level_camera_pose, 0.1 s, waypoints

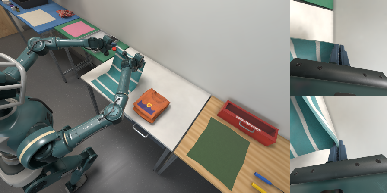R 41 659 806, 43 47 77, 39 -87 31, 3. L -171 663 974, 51 49 71, 45 -85 26, 4. Base. Camera 1690, 7 80 60, 100 -9 0
R510665452543547577539413531003 L457666493551549571545415526004 B500500500

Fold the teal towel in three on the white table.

R512668453543545578538412529000 L459669495552547571544414525000 B501500500
